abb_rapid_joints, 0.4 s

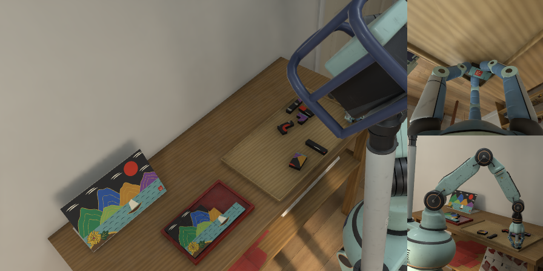R joints 47 37 107 12 31 25, 306 -360 23, 0 0 -100, 13 -99 0, 21, tips 0 -17 146, 17 9 146, -17 10 146. Torso joints 278. Base. Camera -226 748 1221, 56 -40 -73, -69 -71 -13
MoveAbsJ [47.4,37.3,107.1,11.6,30.8,25.4], vmax, fine, tool0;
g_MoveTo 21.3;
Set_thumb [0.0,-16.9,146.5];
Set_index [16.9,9.3,146.2];
Set_middle [-17.3,9.5,146.5];
Set_torso [277.6];
Set_base [0.0,0.0,0.0];

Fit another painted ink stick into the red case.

MoveAbsJ [45.5,30.9,110.0,9.5,34.2,27.9], vmax, fine, tool0;
g_MoveTo 5.6;
Set_thumb [0.0,-14.2,145.4];
Set_index [13.4,7.5,145.2];
Set_middle [-12.8,7.1,144.4];
Set_base [-0.1,-0.2,0.0];
